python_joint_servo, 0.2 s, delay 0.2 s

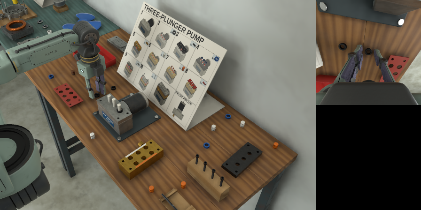R joints -96 92 87 95 -92 -92 77, 585 401 24, 0 0 -100, -97 -23 0, 32. Torso joints 621. Base. Camera 258 -492 826, 41 60 -69, 82 -57 -1
arm.servo_j([-1.668, 1.606, 1.526, 1.655, -1.609, -1.613, 1.350])
arm.gripper.move(0.032)
torso.move(0.621)
base.move(0.000, 0.000, 0.000)

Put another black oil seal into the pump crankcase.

arm.servo_j([-1.666, 1.601, 1.529, 1.655, -1.604, -1.610, 1.349])
arm.gripper.move(0.011)
